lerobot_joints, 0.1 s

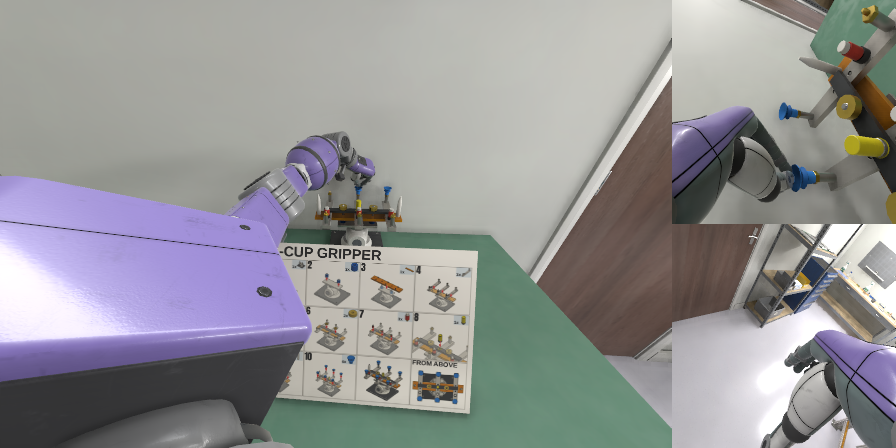R joints 45 110 21 99 103 -91 23, 380 -439 475, 0 0 -100, 98 -18 0, 96, tips 15 -12 123, 21 106 124, 4 106 125, -13 107 122. L joints 88 68 -33 42 72 -51 -65, 549 724 218, 19 56 -81, -96 27 -4, 0, tips 15 -44 122, 17 -54 124, 6 -44 71, -10 -40 63. Torso joints 432. Base. Head 63 32. Camera 126 79 518, 39 76 -52, 89 -45 0
{"right_j1.pos": 45.4, "right_j2.pos": 109.7, "right_j3.pos": 20.7, "right_j4.pos": 98.8, "right_j5.pos": 103.1, "right_j6.pos": -91.5, "right_j7.pos": 23.2, "right_grip.pos": 100, "right_thumb_x.pos": 15.0, "right_thumb_y.pos": -12.0, "right_thumb_z.pos": 123.1, "right_index_x.pos": 21.1, "right_index_y.pos": 105.7, "right_index_z.pos": 124.2, "right_middle_x.pos": 4.0, "right_middle_y.pos": 106.2, "right_middle_z.pos": 125.3, "right_ring_x.pos": -12.5, "right_ring_y.pos": 106.7, "right_ring_z.pos": 121.6, "left_j1.pos": 87.8, "left_j2.pos": 67.6, "left_j3.pos": -33.2, "left_j4.pos": 41.8, "left_j5.pos": 72.4, "left_j6.pos": -51.4, "left_j7.pos": -64.7, "left_grip.pos": 0, "left_thumb_x.pos": 15.4, "left_thumb_y.pos": -43.7, "left_thumb_z.pos": 121.8, "left_index_x.pos": 16.5, "left_index_y.pos": -54.0, "left_index_z.pos": 123.7, "left_middle_x.pos": 6.2, "left_middle_y.pos": -44.2, "left_middle_z.pos": 70.6, "left_ring_x.pos": -9.9, "left_ring_y.pos": -40.3, "left_ring_z.pos": 62.5, "t1.pos": 432.4, "forward.pos": 0.0, "left.pos": 0.0, "turn_left.pos": 0.0, "pan.pos": 63.1, "tilt.pos": 31.5}

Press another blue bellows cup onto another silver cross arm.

{"right_j1.pos": 45.0, "right_j2.pos": 110.2, "right_j3.pos": 20.9, "right_j4.pos": 98.7, "right_j5.pos": 103.4, "right_j6.pos": -91.2, "right_j7.pos": 23.3, "right_grip.pos": 100, "right_thumb_x.pos": 14.9, "right_thumb_y.pos": -11.9, "right_thumb_z.pos": 123.1, "right_index_x.pos": 21.1, "right_index_y.pos": 105.6, "right_index_z.pos": 124.2, "right_middle_x.pos": 3.9, "right_middle_y.pos": 106.2, "right_middle_z.pos": 125.3, "right_ring_x.pos": -12.6, "right_ring_y.pos": 106.7, "right_ring_z.pos": 121.6, "left_j1.pos": 88.1, "left_j2.pos": 66.9, "left_j3.pos": -33.3, "left_j4.pos": 40.1, "left_j5.pos": 72.4, "left_j6.pos": -51.6, "left_j7.pos": -65.9, "left_grip.pos": 0, "left_thumb_x.pos": 14.3, "left_thumb_y.pos": -35.7, "left_thumb_z.pos": 124.8, "left_index_x.pos": 15.5, "left_index_y.pos": -58.0, "left_index_z.pos": 125.7, "left_middle_x.pos": 6.2, "left_middle_y.pos": -43.2, "left_middle_z.pos": 74.6, "left_ring_x.pos": -9.9, "left_ring_y.pos": -40.3, "left_ring_z.pos": 66.5, "t1.pos": 432.0, "forward.pos": 0.0, "left.pos": 0.0, "turn_left.pos": 0.0, "pan.pos": 63.0, "tilt.pos": 31.5}
